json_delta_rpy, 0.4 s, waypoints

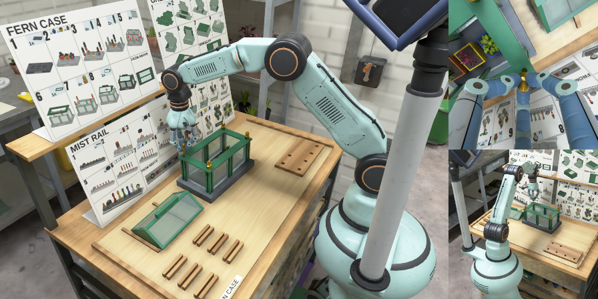R 593 92 184, 0 0 -100, 90 43 -1, 7, tips 0 -12 145, 10 6 146, -10 6 146. Base. Camera -25 793 810, 44 -69 -57, -84 -54 0

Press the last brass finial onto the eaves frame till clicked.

{"arm": {"position": {"x": 1.6, "y": 1.1, "z": -7.1}, "rotation": {"roll": 0.1, "pitch": -0.1, "yaw": 0.5}, "grip": 0.14, "thumb": {"thumb_x": 0.0, "thumb_y": 22.7, "thumb_z": -13.9}, "index": {"index_x": -28.9, "index_y": -17.0, "index_z": -24.0}, "middle": {"middle_x": 28.9, "middle_y": -16.0, "middle_z": -23.0}}, "base": {"forward": 0.2, "left": 0.1, "turn_left": 0.0}}
